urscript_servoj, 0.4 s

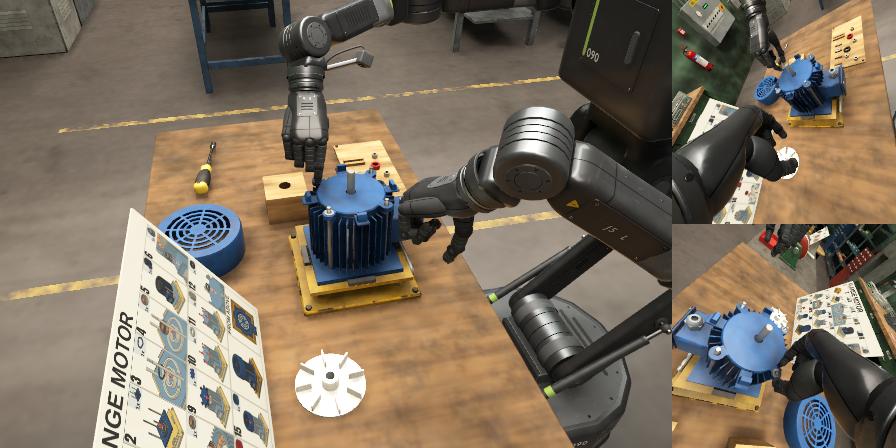R joints 89 10 -91 46 117 -62 -52, 607 10 203, 0 0 -100, 18 98 0, 11, tips 15 28 124, 15 66 126, 6 43 73, -10 40 66, -22 40 59. L joints 50 50 -25 96 82 -87 -27, 495 283 243, 0 0 -100, -57 82 0, 22, tips 15 -21 124, 15 -72 125, 6 -44 74, -10 -40 66, -21 -39 59. Torso joints 308. Base. Camera 720 756 702, -15 -76 -64, -98 20 -1
servoj([1.5575, 0.1701, -1.5858, 0.7984, 2.0467, -1.0788, -0.9006]) # right
rq_move(226) # right
set_thumb([0.015, 0.028, 0.124]) # right
set_index([0.015, 0.066, 0.126]) # right
set_middle([0.006, 0.043, 0.073]) # right
set_ring([-0.010, 0.040, 0.066]) # right
set_little([-0.022, 0.040, 0.059]) # right
servoj([0.8713, 0.8675, -0.4397, 1.6716, 1.4304, -1.5204, -0.4717]) # left
rq_move(196) # left
set_thumb([0.015, -0.021, 0.124]) # left
set_index([0.015, -0.072, 0.125]) # left
set_middle([0.006, -0.044, 0.074]) # left
set_ring([-0.010, -0.040, 0.066]) # left
set_little([-0.021, -0.039, 0.059]) # left
set_torso([0.308])
set_base([0.000, 0.000, 0.0000])

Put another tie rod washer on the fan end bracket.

servoj([1.6036, 0.2227, -1.5843, 0.8786, 2.0510, -1.0990, -0.8546]) # right
rq_move(227) # right
set_thumb([0.015, 0.029, 0.124]) # right
set_index([0.015, 0.065, 0.125]) # right
set_middle([0.006, 0.043, 0.074]) # right
set_little([-0.021, 0.039, 0.060]) # right
servoj([0.8739, 0.8680, -0.4393, 1.6737, 1.4312, -1.5226, -0.4692]) # left
rq_move(197) # left
set_index([0.015, -0.073, 0.125]) # left
set_middle([0.006, -0.044, 0.075]) # left
set_torso([0.307])
set_base([0.000, 0.000, -0.0001])
